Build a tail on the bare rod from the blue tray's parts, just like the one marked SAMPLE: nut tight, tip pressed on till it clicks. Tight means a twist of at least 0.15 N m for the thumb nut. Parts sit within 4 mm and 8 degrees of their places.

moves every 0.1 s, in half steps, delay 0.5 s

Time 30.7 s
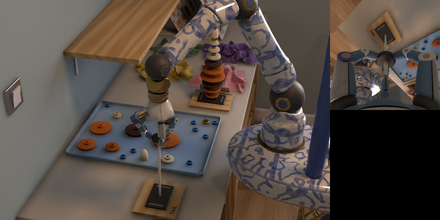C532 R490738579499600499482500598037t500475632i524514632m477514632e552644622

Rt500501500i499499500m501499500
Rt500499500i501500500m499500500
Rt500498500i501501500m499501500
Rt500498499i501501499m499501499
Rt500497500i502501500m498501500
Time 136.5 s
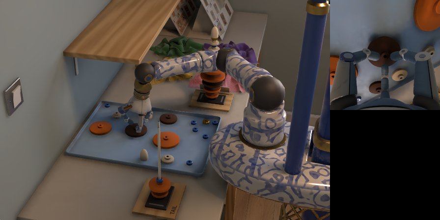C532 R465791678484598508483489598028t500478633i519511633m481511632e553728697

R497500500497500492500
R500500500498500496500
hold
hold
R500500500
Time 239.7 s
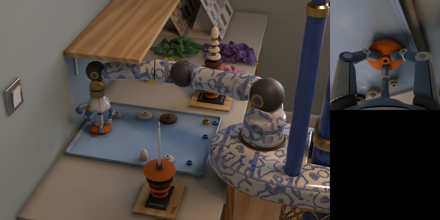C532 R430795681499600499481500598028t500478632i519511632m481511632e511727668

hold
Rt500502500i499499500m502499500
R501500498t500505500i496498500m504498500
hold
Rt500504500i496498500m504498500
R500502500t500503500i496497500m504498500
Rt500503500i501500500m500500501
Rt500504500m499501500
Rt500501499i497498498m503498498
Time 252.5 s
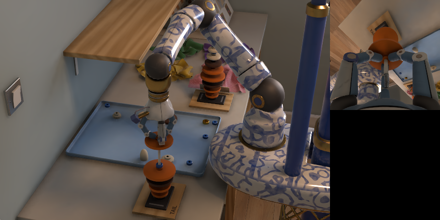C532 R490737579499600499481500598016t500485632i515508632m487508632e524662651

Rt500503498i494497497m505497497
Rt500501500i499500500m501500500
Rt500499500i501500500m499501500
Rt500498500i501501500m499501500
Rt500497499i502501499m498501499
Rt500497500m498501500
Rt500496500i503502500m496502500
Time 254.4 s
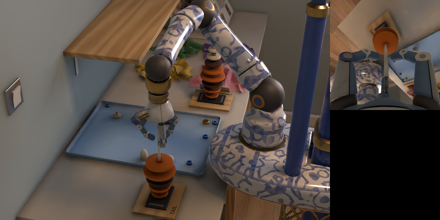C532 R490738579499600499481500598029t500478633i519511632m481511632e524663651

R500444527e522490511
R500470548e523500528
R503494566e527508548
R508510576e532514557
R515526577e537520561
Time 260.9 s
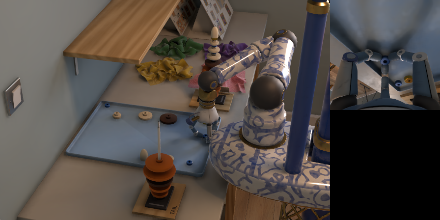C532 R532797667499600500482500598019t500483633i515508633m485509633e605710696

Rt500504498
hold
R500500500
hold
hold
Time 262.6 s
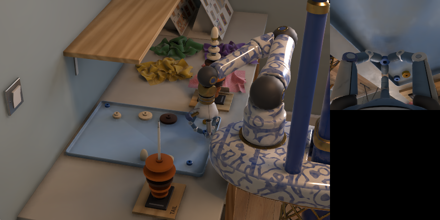C532 R532792666499600500482500598016t500484631i514507631m486508631e605706696

R469448481e462476507
R460436473m509495494e448466508
R455430466498500499500e442462505
R456426462e439460503
R459428453e436460500
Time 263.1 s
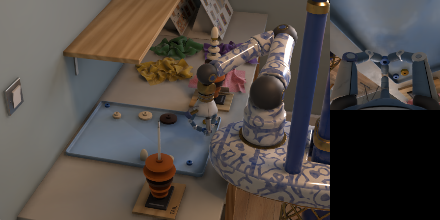C532 R531789666499600500482500598016t500484631i514507631m486508631e604704696

R460430446e432458496
R462434437e430458492
R465436434e428458488
R467440434e431458482
R470442434e433458479
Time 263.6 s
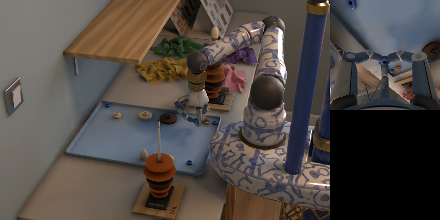C532 R521773659499600500482500598016t500484631i514507631m486508631e591696697

R469440433e435458475
R469440433e437458469
R472438435e445460465
R477434438e451460465
R476434439e452460461
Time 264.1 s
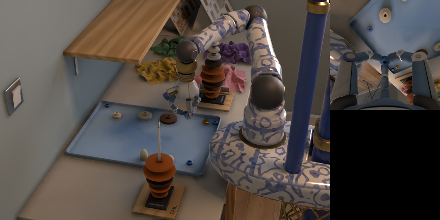C532 R511754641499600500482500598016t500484631i514507631m486508631e570682693

R472436438e452460455
R472440435e452464452
R472442435e453464451
R470444434e455466448
R470446434i490497494m509494494e457468443
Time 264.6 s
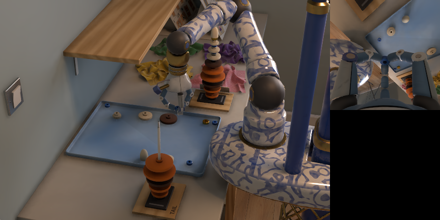C532 R504739626499600500482500598016t500484631i514507631m486508631e557673686

R471448430e459470440
R474452427e460472436
R481464422e462476434
R485476420e463480436
R489492424e466484441
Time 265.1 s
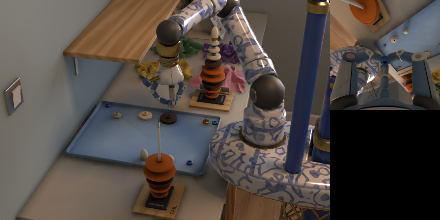C532 R496722607500600500482500598016t500484631i514507631m486508631e543661670

R490506433e470492450
R494520458e477500472
R499528483
R501522498
hold
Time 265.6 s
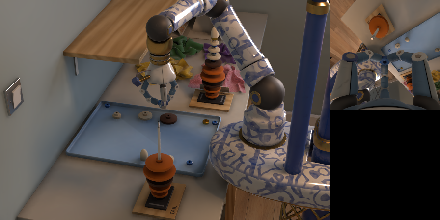C532 R491712587500600500482500598016t500484631i514507631m485507631e533655653

hold
hold
R498502499
R497504495
R497506495
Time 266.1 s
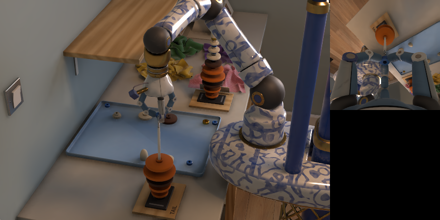C532 R490717580499600500482500598016t500484631i513507631m485507631e529655649

R498504499
R502502501
hold
R500500500
hold
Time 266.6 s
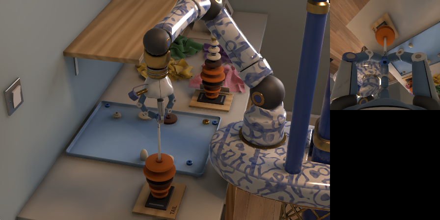C532 R489718579499600499482501598016t500484631i513507631m485507631e529655649

Rt500506497i491495494m510495494
hold
R502500501
R502502501
R500504500
R500506500
R500506500
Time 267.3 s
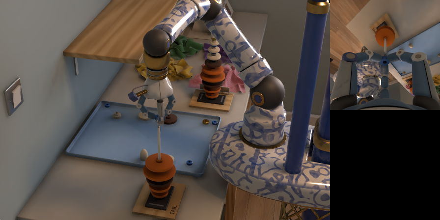C532 R489718579499600499482501598016t500484631i514507631m485507631e529655649

R500508500
R500510500
R500512500
R500512500
R500510500
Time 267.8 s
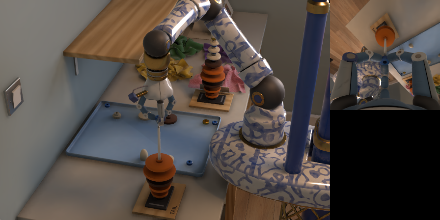C532 R489719579499600499482501598016t500484631i514507631m486508631e529655649

R500510500
R502510501
R500512500
R500512500
R500512500
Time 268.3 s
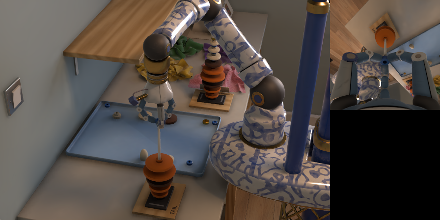C532 R489722579499600499482501598016t500484631i514507631m486508631e528656649

R502510501
R500510500
R500500500
hold
hold
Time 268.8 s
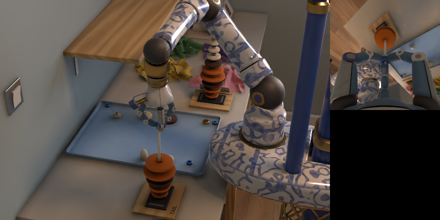C532 R489725579499600499482501598016t500484631i514507631m486508631e528656649

hold
hold
hold
hold
R500500500
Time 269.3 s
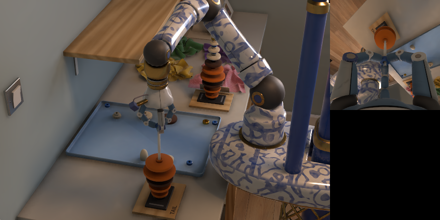C532 R489726579499600499482501598015t500484631i514506631m486508631e528656649

hold
R500502500
hold
hold
hold
R498502499
hold
R500502500
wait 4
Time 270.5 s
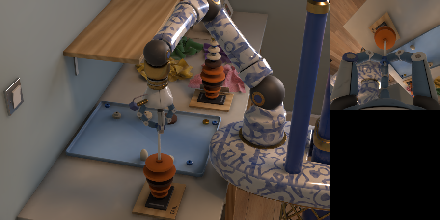C532 R489726579499600499482501598015t500484631i513506631m486508631e528656649

hold
R500504500
R500506500
R500508500
R500510500
R500500500
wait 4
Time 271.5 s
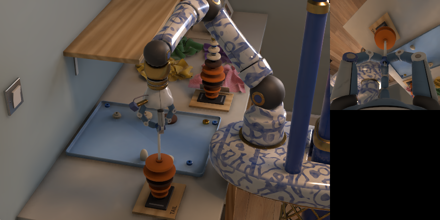C532 R489726579499600499482501598015t500484631i513506630m486508630e528656649

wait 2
R500500500
R500502500
hold
R500502500
R500502500
hold
R498502499
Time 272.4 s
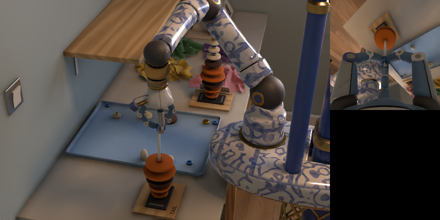C532 R489726579499600499482501598015t500484631i513506631m486508631e528656649

hold
R500502500
hold
hold
hold
hold
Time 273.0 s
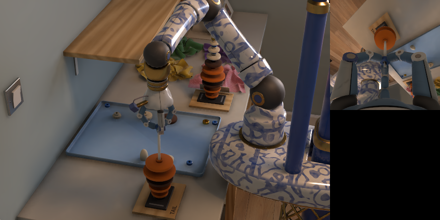C532 R489727579499600499482501598015t500484631i513506631m486508631e528656649

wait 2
R500502500
R500506500
R500508500
R500508500
R500508500
R500510500
R500510500
R500510500
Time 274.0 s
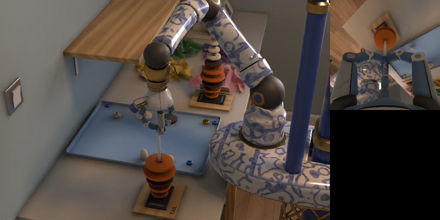C532 R489728579499600499482501598015t500484631i513506631m486508631e528656649

R500510500
R500510500
R500510500
R500512500
R500512500
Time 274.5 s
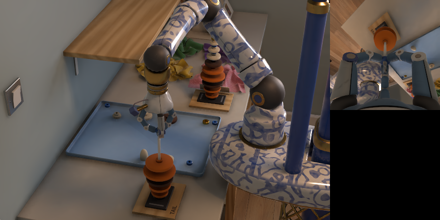C532 R489731579499600499482501598015t500484631i513506631m486508631e527657649

R500510500
R500510500
R500510500
R500510500
R500510500
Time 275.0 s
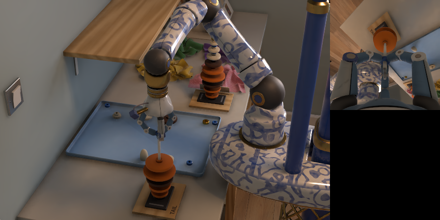C532 R489733579499600499482501598015t500484631i513506631m486508631e527657649

R500512500
R500510500
hold
hold
hold
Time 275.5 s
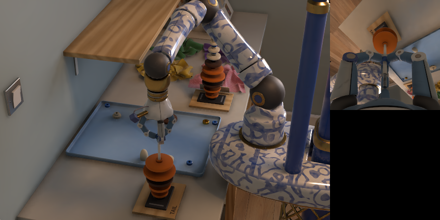C532 R489736579499600499482501598015t500484631i513506631m486508631e526657649

Rt500503498i495498497m505497497
Rt500501500i499500500m501500500
Rt500499500i501500500m499500500
Rt500498500i501501500m499501500
Rt500498499i502501499m499501499
Rt500497499m498501499
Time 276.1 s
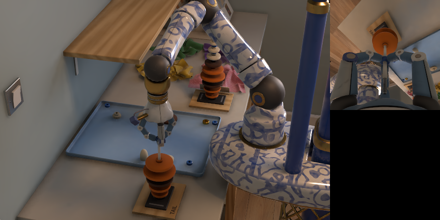C532 R489738579499600499482501598015t500484631i513506631m486508631e526658649

Rt500497500i503502500m497501500
Ri502501500m498501500
Ri502502501
Rt500499501m499501501
Rt500499501i501502501
